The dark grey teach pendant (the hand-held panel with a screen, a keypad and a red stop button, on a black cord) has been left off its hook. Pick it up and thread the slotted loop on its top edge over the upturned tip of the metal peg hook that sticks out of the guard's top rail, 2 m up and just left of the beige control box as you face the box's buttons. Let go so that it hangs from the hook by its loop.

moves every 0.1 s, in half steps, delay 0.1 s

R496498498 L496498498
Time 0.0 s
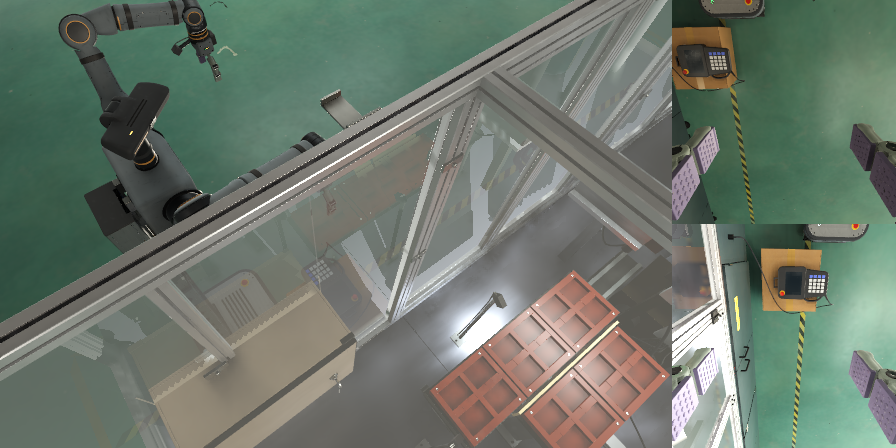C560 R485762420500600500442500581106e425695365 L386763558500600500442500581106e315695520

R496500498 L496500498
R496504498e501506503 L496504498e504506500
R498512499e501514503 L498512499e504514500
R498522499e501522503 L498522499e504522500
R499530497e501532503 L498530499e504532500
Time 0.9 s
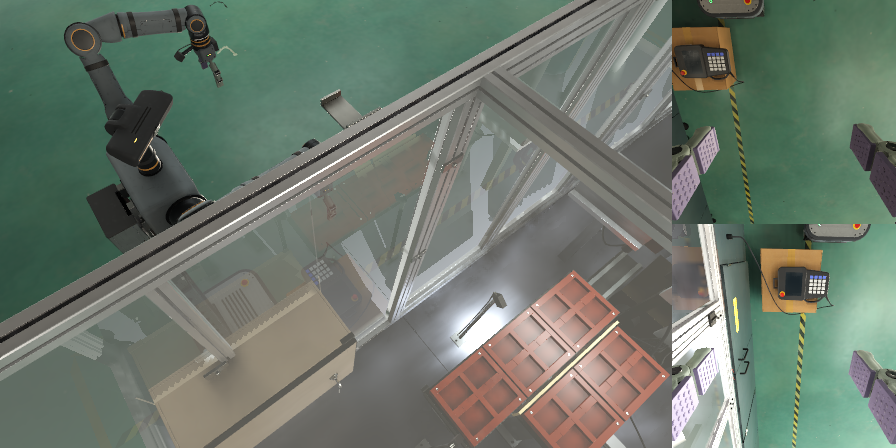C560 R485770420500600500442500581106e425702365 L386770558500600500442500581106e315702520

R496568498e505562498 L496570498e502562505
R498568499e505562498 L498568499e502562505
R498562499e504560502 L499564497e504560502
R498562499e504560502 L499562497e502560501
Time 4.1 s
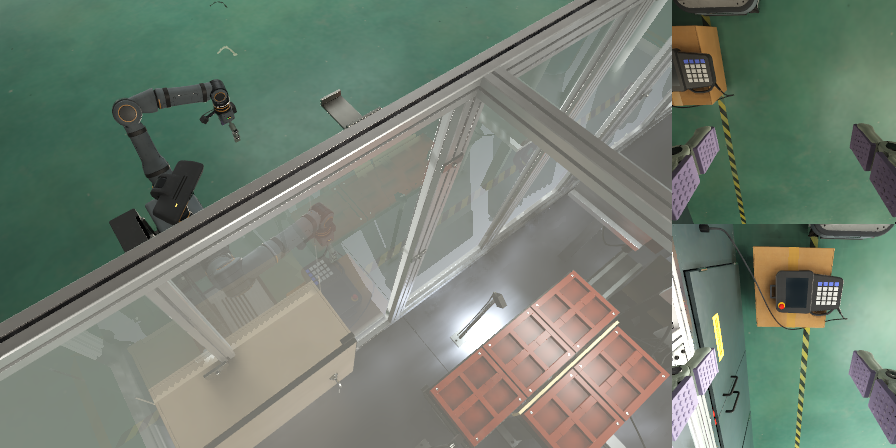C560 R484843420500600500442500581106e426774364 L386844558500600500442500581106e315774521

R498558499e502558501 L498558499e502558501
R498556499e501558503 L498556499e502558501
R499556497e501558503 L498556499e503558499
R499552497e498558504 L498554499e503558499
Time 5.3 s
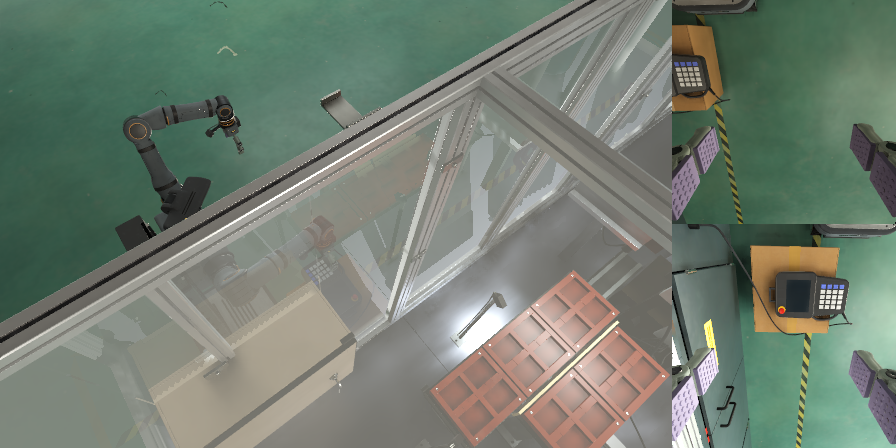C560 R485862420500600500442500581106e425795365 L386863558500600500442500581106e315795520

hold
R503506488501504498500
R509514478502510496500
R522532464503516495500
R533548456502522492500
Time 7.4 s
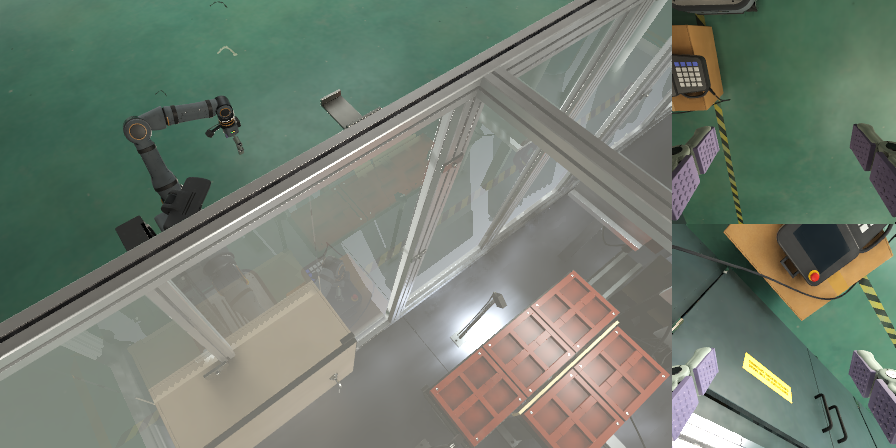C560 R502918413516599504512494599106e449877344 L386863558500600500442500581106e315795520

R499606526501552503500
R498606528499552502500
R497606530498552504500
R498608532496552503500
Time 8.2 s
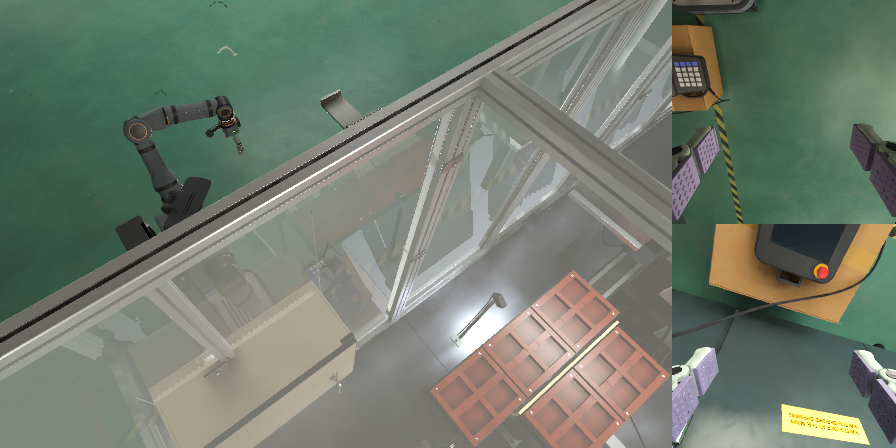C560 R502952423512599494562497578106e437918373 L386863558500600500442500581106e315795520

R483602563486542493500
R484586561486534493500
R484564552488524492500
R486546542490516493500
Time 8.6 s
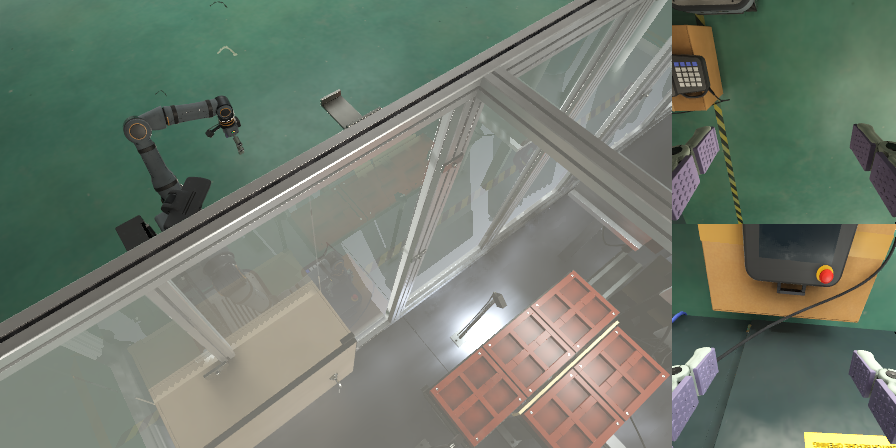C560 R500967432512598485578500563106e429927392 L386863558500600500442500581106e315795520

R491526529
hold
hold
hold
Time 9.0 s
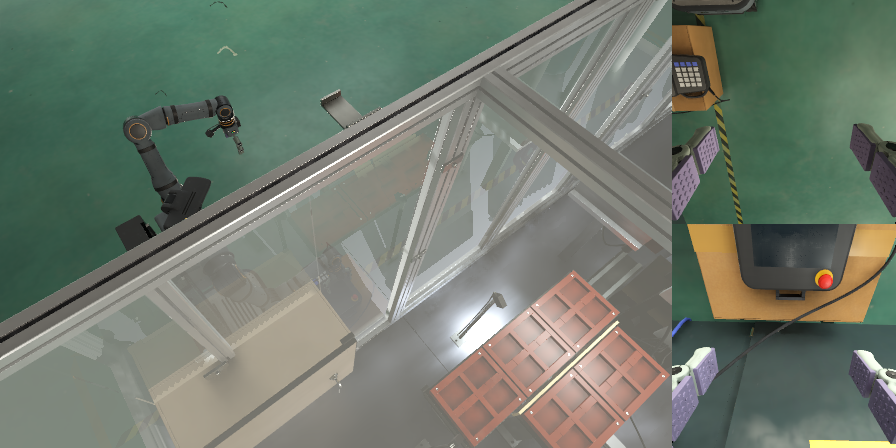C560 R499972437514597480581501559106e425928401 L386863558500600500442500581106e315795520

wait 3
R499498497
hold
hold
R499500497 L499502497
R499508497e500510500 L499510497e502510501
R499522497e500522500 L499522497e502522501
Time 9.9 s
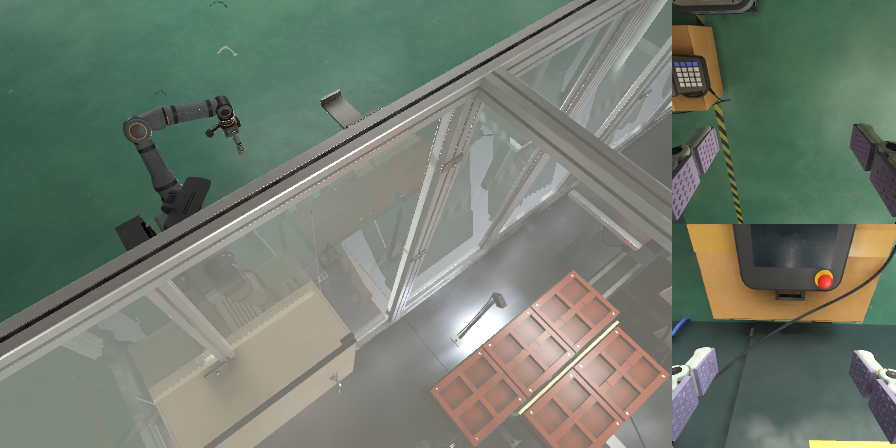C560 R499972437514597480581500559106e425928401 L386863558500600500442500581106e315795520

R498538499e499538502 L498538499e502538501
R500554500e499550502 L498552499e501550503
R500566500e499556502 L498566499e501560507
R500566500e499558502 L498566499e500562504
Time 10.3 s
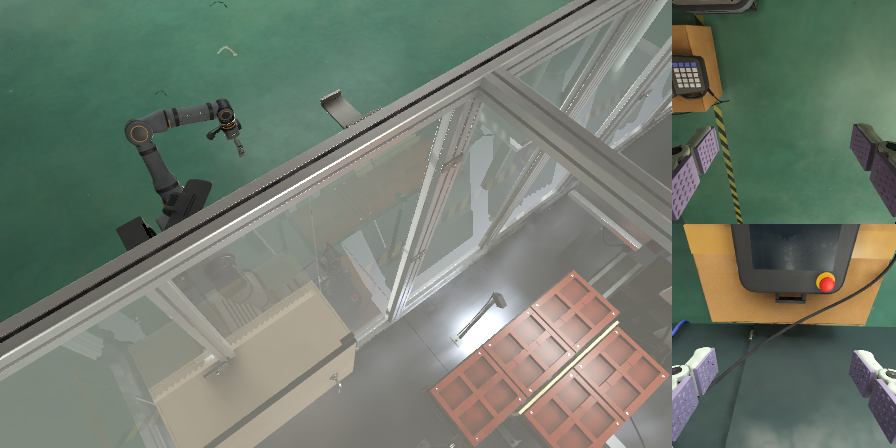C560 R499977436514597480581500559106e424933401 L386868558500600500442500581106e315800520

R500562500e499560502 L499562497e501560503
R498560499e499560502 L499560497e502560501
R499558497e500560500 L499556497e503558499
R499558497e500560500 L499558497e503558499
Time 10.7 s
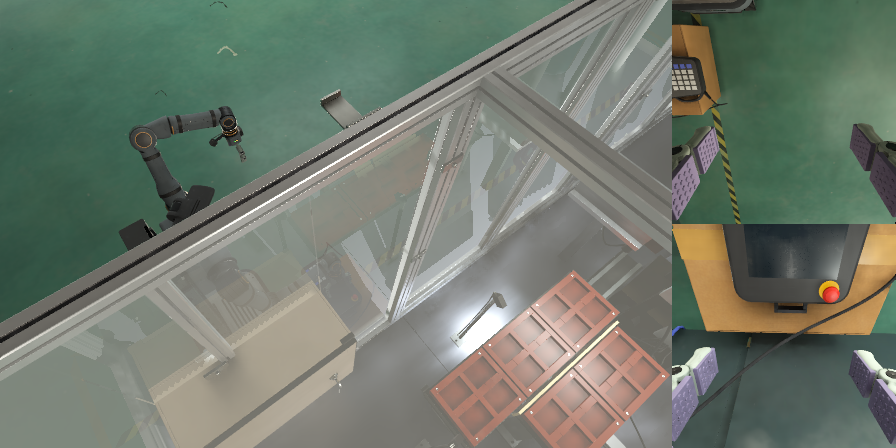C560 R499987437514597480581500559106e424942401 L386878558500600500442500581106e315809521

R501558498e500560500 L498558499e503558499
R500558500e501560503 L498558499e502560501
R500558500e501560503 L498558499e502560501
R498558499e499560502 L498558499e502560501
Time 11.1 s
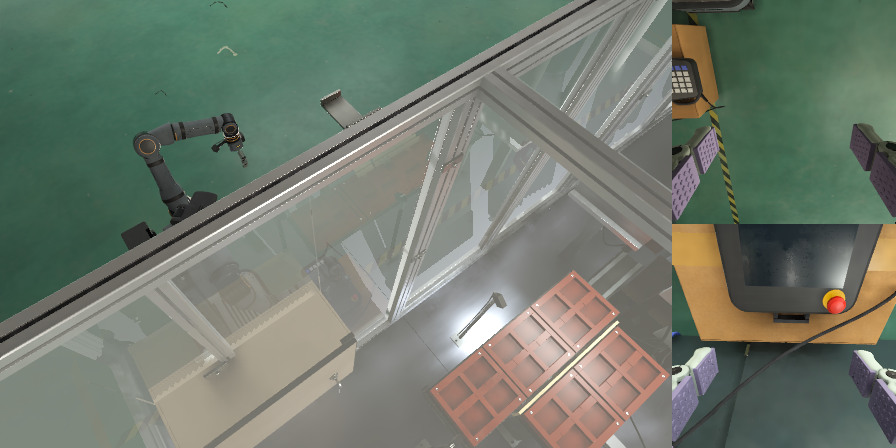C560 R499996436514597480581500559106e424951401 L386887558500600500442500581106e315819521

R498556499e500560500 L499556497e503558499
R498558499e500560500 L499558497e503558499
R500556500e500560500 L499556497e503558499
R501558498e502560501 L498556499e503558499
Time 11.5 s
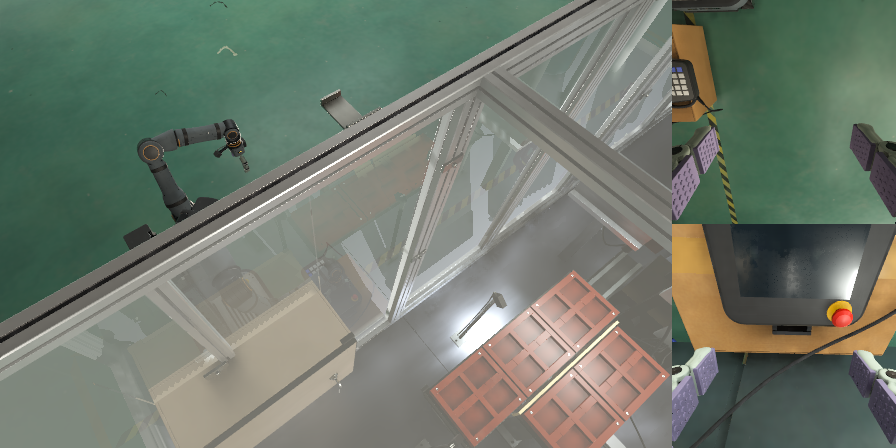C560 R499999436514597480581500559106e424960401 L386896558500600500442500581106e315828521

R501552498e502560501 L498552499e504558497
R499542497e502554501 L498542499e505550494
R498526499e502538501 L499526497e504534495
hold
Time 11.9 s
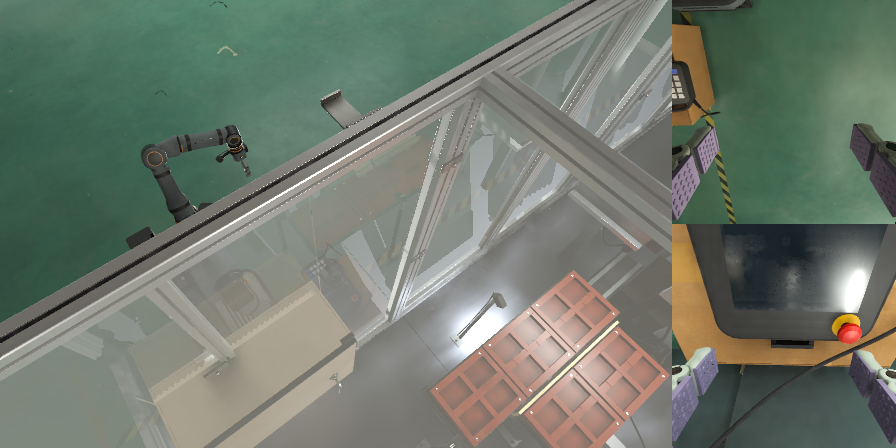C560 R499999436514597480581500559106e425969401 L386905558500600500442500581106e315837520

hold
hold
hold
R511506487500500500488 L498500499
R524512474
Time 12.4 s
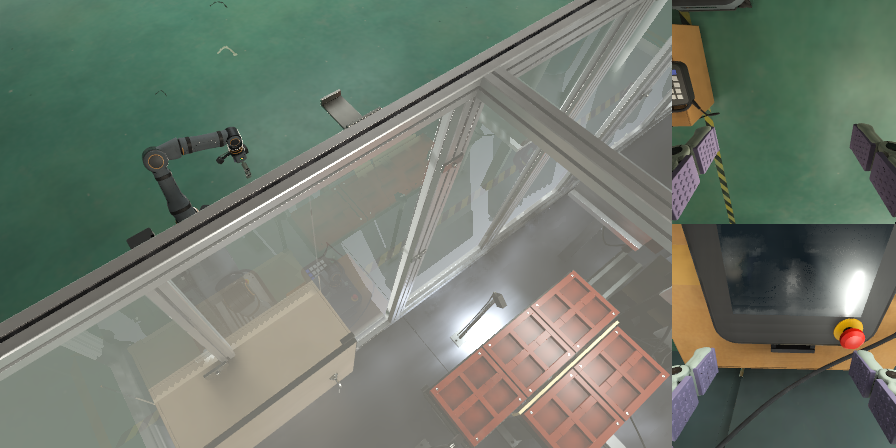C560 R499999436514597480581500559106e425972401 L386906558500600500442500581106e315839520

R544522455501502498500
R557530441
R566540432501502498500
R566548432
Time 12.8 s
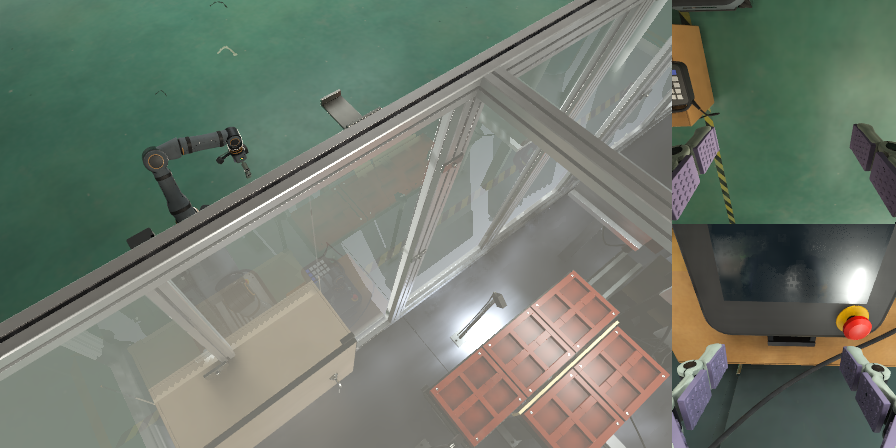C560 R504999431514597480581500558094e428970398 L386906558500600500442500581106e315839520

R551558445
R534562463
R519558480
R509548491
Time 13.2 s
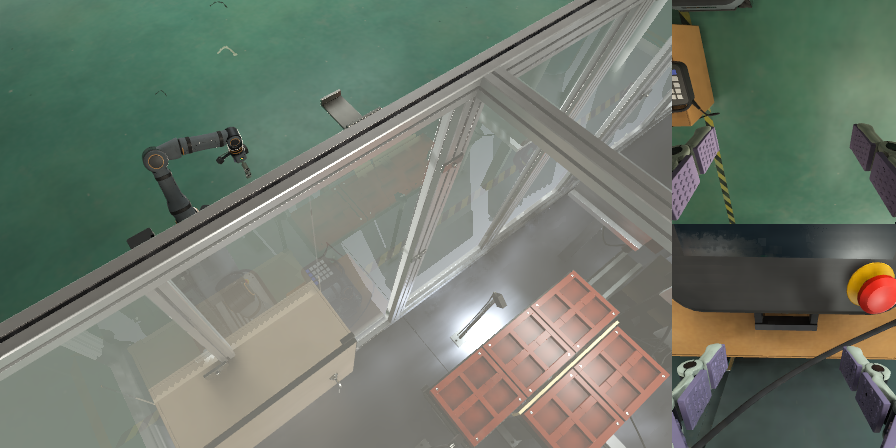C560 R513999422513597480582500558094e434967394 L386906558500600500442500581106e315839520

R502530496
R498516499
hold
hold
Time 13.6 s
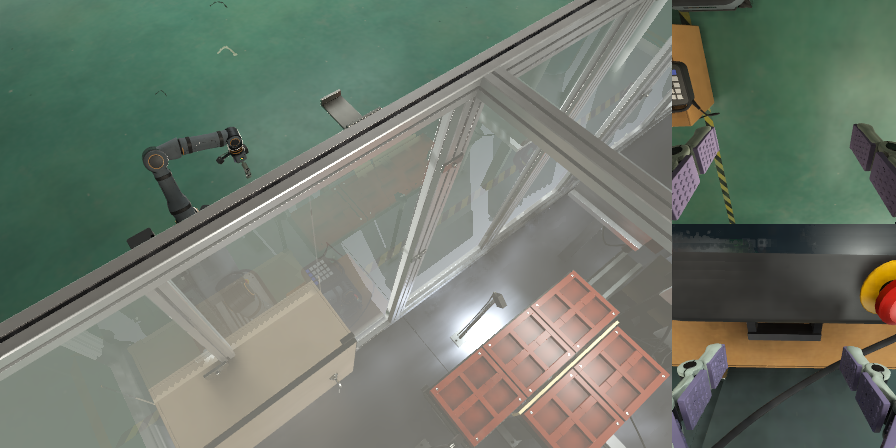C560 R514999421514597480582500558094e435967394 L386906558500600500442500581106e315839520

hold
hold
R500510500
R500524500500502500500
R499534502
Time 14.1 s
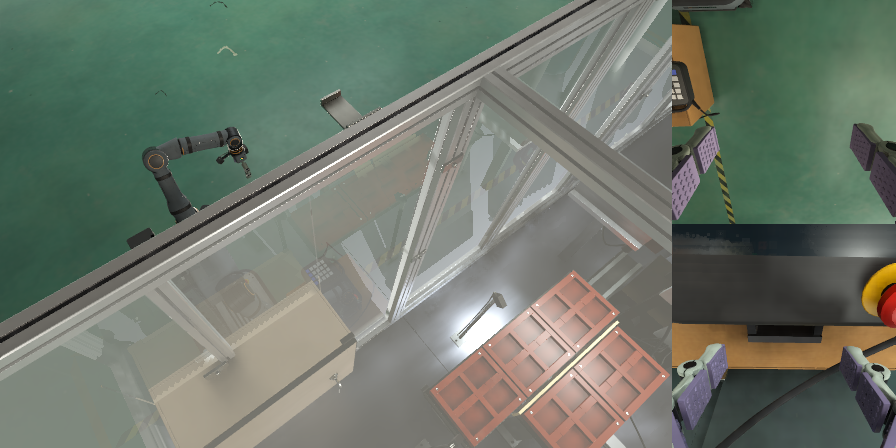C560 R514999421514597480582500558094e434967394 L386906558500600500442500581106e315839520

R498538504
R497534505500500500500
R496530505
R496524505
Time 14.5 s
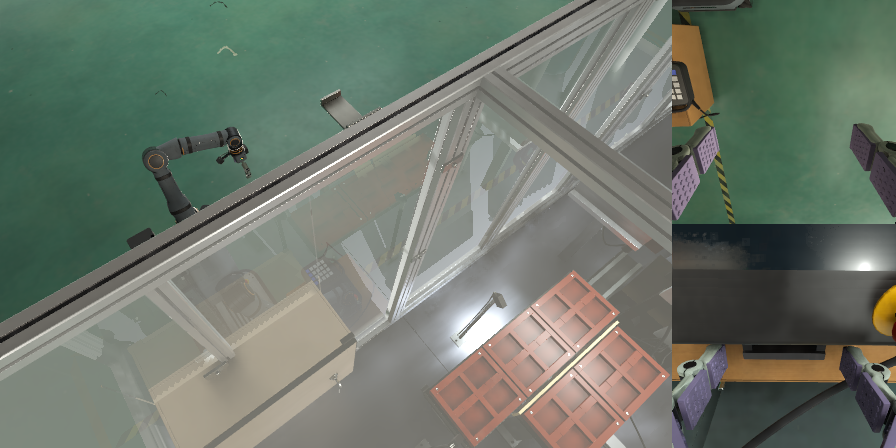C560 R514999422514597480582500557094e435967397 L386906558500600500442500581106e315839520

R496518503
hold
hold
hold
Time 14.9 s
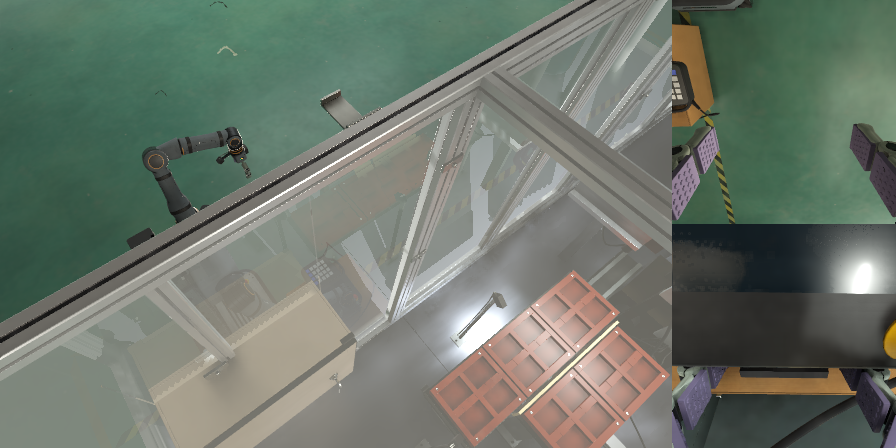C560 R513999422514597480582500557094e435967398 L386907558500600500442500581106e315839520

R498500499
R498500499500500500460
R498500499500500500460
R500498500500500500460
R500498500500500500460
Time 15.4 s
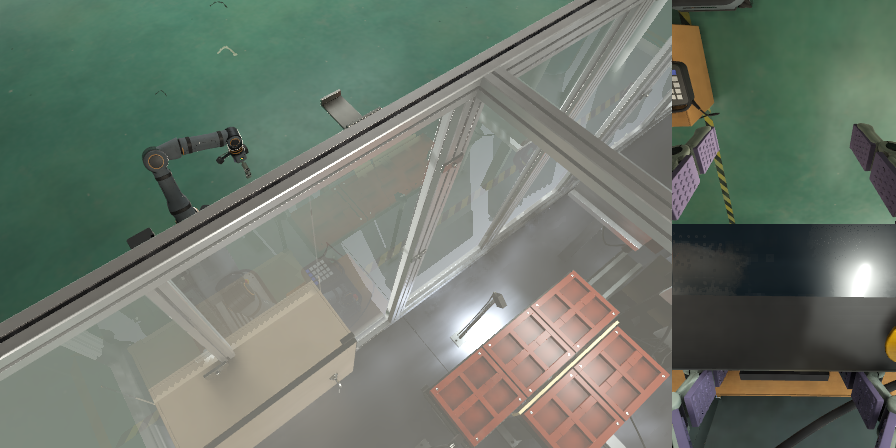C560 R513999423514597480582500557084e435967398 L386907558500600500442500581106e315839520

R500498500500500500460
R498498499500500500460
R498498499500500500490
R498498499500500500490
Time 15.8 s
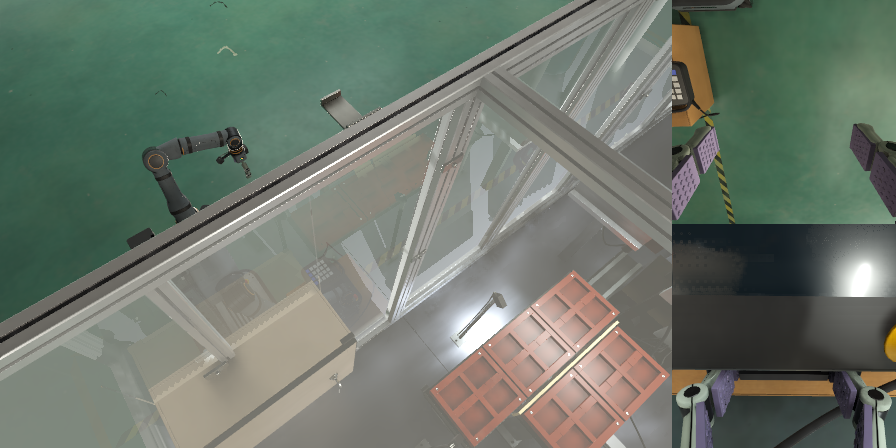C560 R513999423514597480582500557067e435967398 L386907558500600500442500581106e315839520

R498498499500500500490
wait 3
R500498500
hold
hold
R501486503497498496500
R502472505495496493500
R507454517492492485500
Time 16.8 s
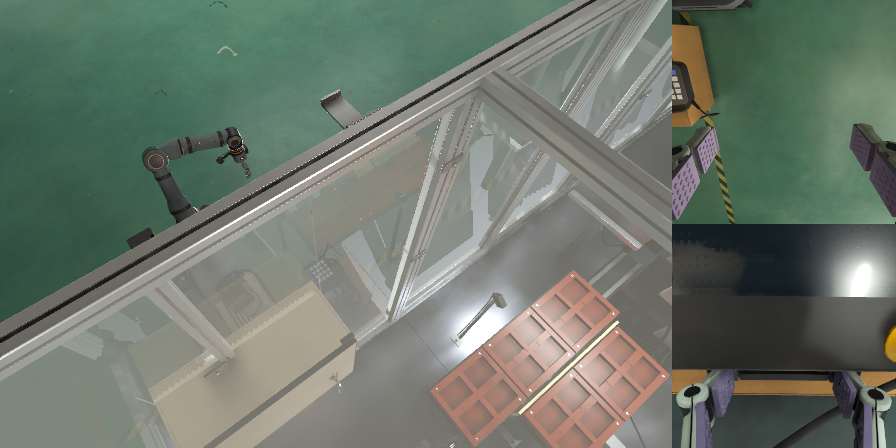C560 R513999423514597479582500557067e435967398 L386907558500600500442500581106e315839520

R513440528493486479500
R518428545495480473500
R522420555499474466500
R522418564502470463500
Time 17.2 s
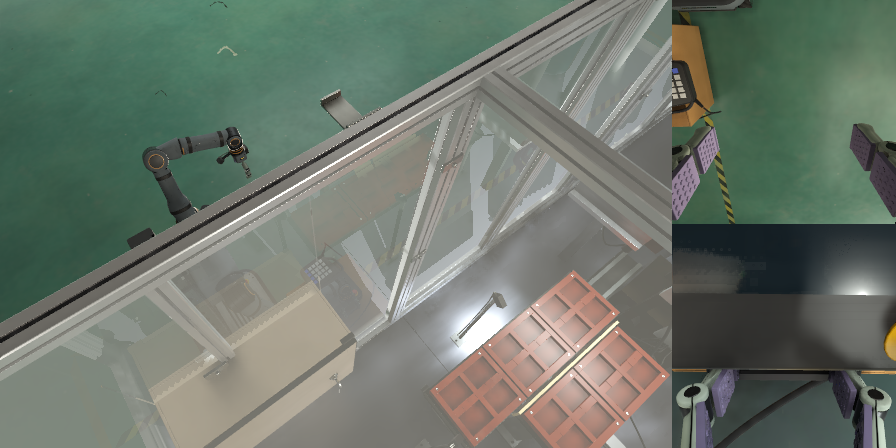C560 R515999427525594476578495563067e432969400 L386907558500600500442500581106e315839520

R518418569504468464500
R517422570507466463500
R512426571509464467500
R509430569512464466500
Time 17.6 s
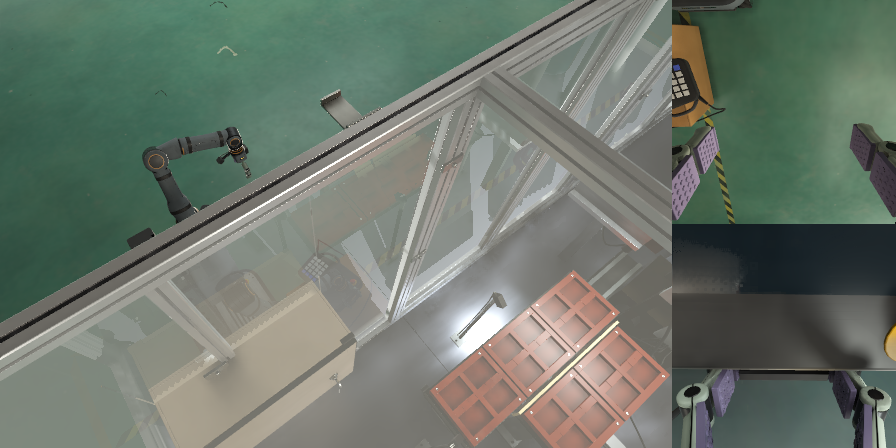C560 R518999438545587482564482574067e425971402 L386907558500600500442500581106e315839520

R503432568512464466500
R497432565514464467500
R494434564514462467500
R490436562516462468500
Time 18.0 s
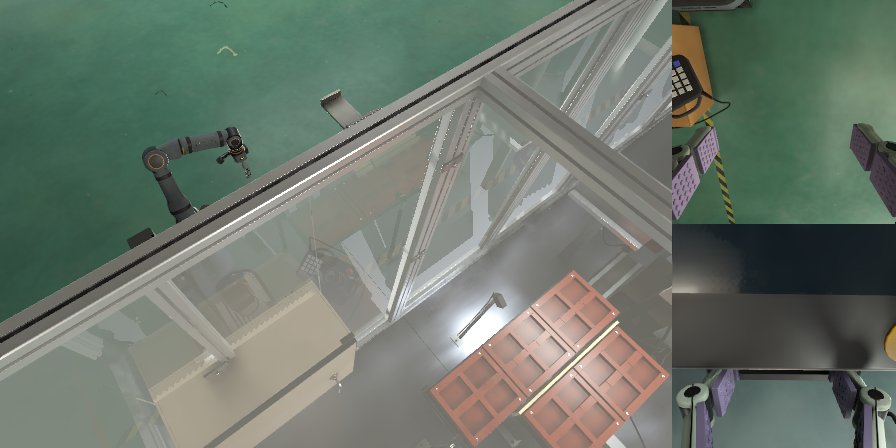C560 R518999448561579496546468583067e418974403 L386907558500600500442500581106e315839520

R485436559516462468500
R479438557516462468500
R475438552516462468500
R470438548516462468500
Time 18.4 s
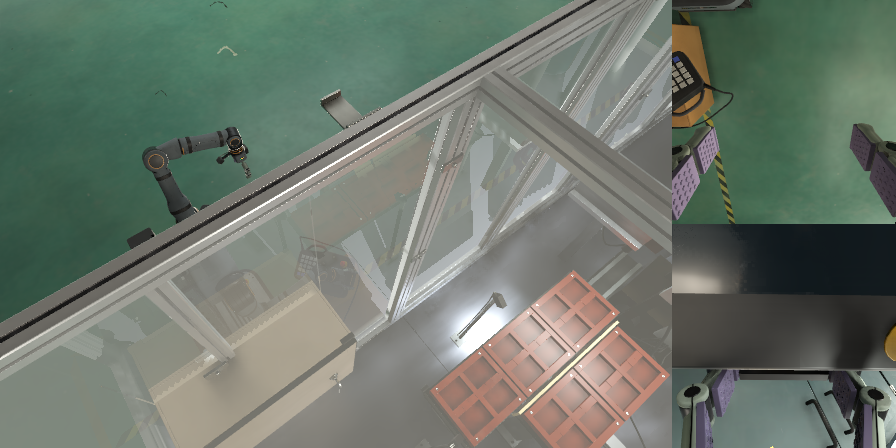C560 R515999457572568514524457587067e410975402 L386907558500600500442500581106e315839520

R467440546518462468500
R462440542518460467500
R458440537518460467500
R451442532518462467500
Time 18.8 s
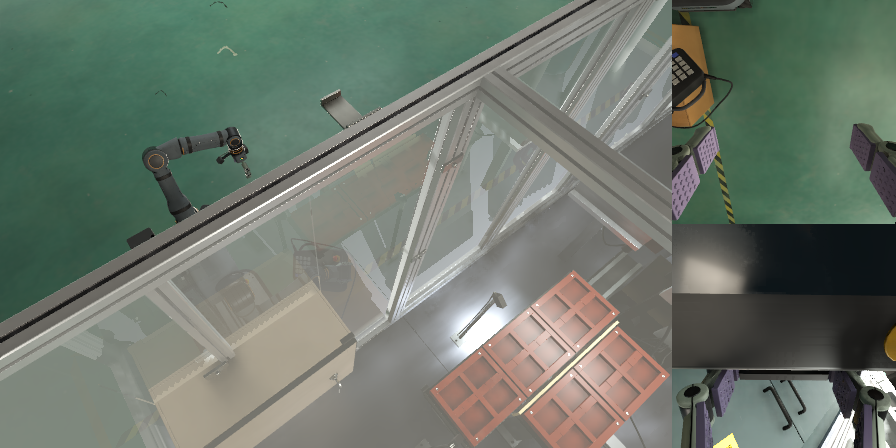C560 R510996464577555532502448585067e401976400 L386907558500600500442500581106e315839520

R447442527519462465500
R442444523519462465500
R438446517517460464500
R438450510517464466500 L499498497
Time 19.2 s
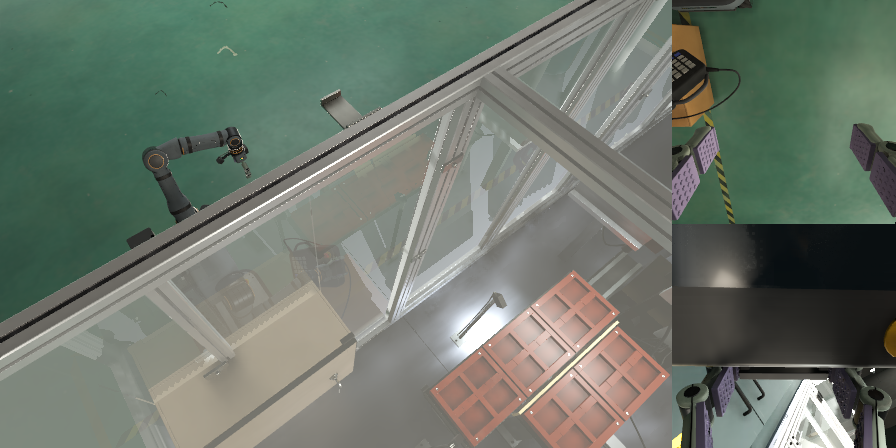C560 R502987469578537550478441578067e392976395 L386907558500600500442500581106e315839520

R437452505514468467500
R443458503512472470500
R448462502510474474500
R457466501509478478500
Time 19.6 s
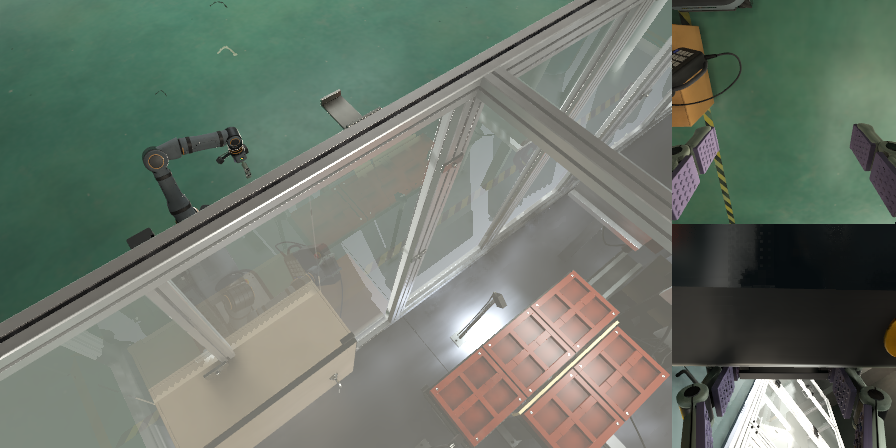C560 R493981470574520565457440568067e385974386 L386907558500600500442500581106e315839520

R461468503507480481500
R462470504506482483500
R464470505505484485500
R465472503506484487500
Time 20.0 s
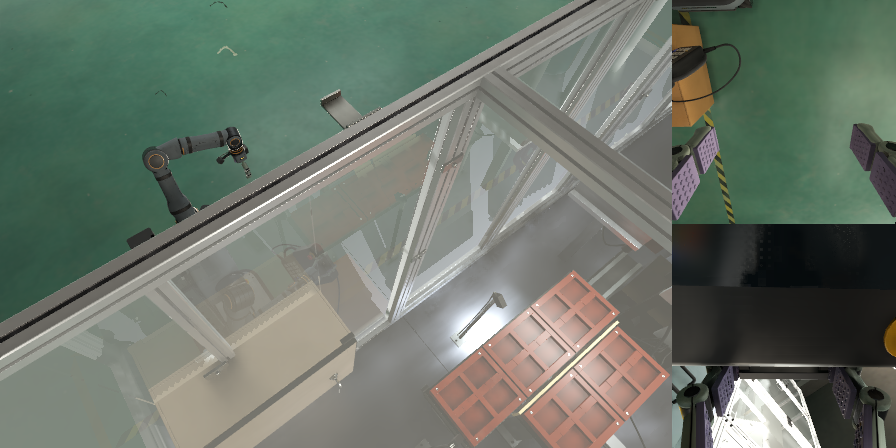C560 R486977470569510572445443561067e382972382 L386907558500600500442500581106e315839520

R467474504506484487500
R465474503506482487500
R464474505508482488500
R462474504508482488500
